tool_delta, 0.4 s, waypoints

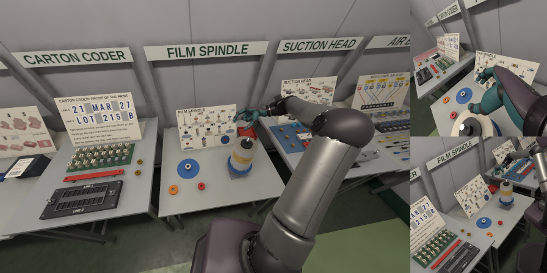R 181 476 514, -65 62 -45, -58 -2 81, 60, tips 15 9 124, 24 85 125, 6 84 125, -10 40 66, -21 39 59. Base. Head 13 48. Camera 827, 0 74 67, 100 0 0

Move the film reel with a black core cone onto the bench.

R430432469480530512501t500500500i500500500m500500500r500500500l501499499 B500500500 E499500
